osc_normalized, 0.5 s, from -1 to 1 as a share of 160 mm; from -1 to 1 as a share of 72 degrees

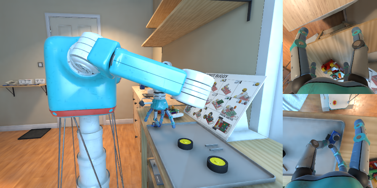R 335 -120 841, 0 0 -100, 76 65 0, 10, tips 0 -11 123, 78 0 121, 0 13 123, -76 0 121. L 551 258 913, 0 0 -100, 96 27 0, 126, tips 0 73 123, 72 0 123, 0 -73 123, -72 0 123. Base. Camera 63 -761 1111, 27 95 -17, 96 -27 -1

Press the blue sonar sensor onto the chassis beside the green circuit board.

[-0.003, 0.003, 0.088, 0.000, 0.000, 0.000, 1.00, 0.000, 0.000, 0.000, 0.000, 0.000, 0.000, 0.000, 0.000, 0.000, 0.000, 0.000, 0.000, 0.000, 0.000, 0.000, 0.000, 0.000, 0.000, -1.00, 0.000, 0.000, 0.000, 0.000, 0.000, 0.000, 0.000, 0.000, 0.000, 0.000, 0.000, 0.000, 0.000, 0.000, 0.000]
